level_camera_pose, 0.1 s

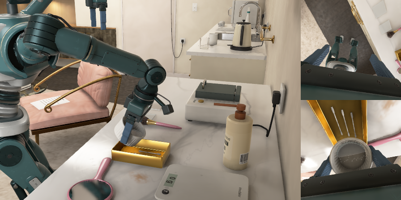R -59 423 898, -32 94 10, -30 0 -95, 89. L -216 154 1373, 0 100 0, 46 0 -89, 110. Camera 1410, 0 33 94, 100 0 0
R485606475468594510470500405089 L446539593500600500546500411110

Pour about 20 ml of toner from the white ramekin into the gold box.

R485606475468594510470500405079
